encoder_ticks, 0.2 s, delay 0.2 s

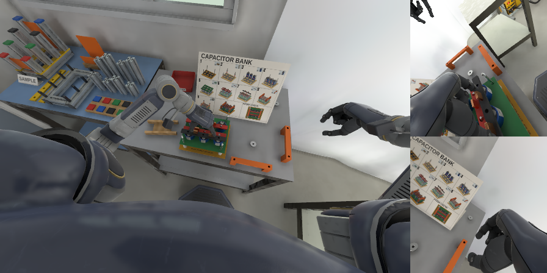R joints 83 45 -46 123 65 -97 5, 402 -323 279, 13 16 -98, 98 9 15, 16, tips 14 25 124, 15 69 125, 7 43 74, -10 40 66, -22 40 59. L joints 53 48 -79 110 77 -83 -42, 368 78 148, 0 0 -100, 1 100 0, 59, tips 15 4 125, 16 -96 127, 6 -45 63, -10 -42 56, -22 -42 51. Torso joints 670. Base. Head 12 63. Camera 95 12 660, 44 9 -89, 21 -98 0
2987,2557,1527,3447,2784,943,2110,16,14,25,124,15,69,125,7,43,74,-10,40,66,-22,40,59,2652,2598,1146,3296,2925,1098,1565,59,15,4,125,16,-96,127,6,-45,63,-10,-42,56,-22,-42,51,670,0,0,2048,2184,2766

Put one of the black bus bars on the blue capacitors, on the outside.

2988,2557,1528,3448,2785,943,2110,16,14,25,124,15,69,126,6,43,73,-10,40,66,-21,40,58,2663,2586,1134,3307,2907,1108,1558,45,16,-21,127,16,-74,128,6,-45,63,-10,-42,57,-21,-41,51,670,0,0,2048,2182,2765
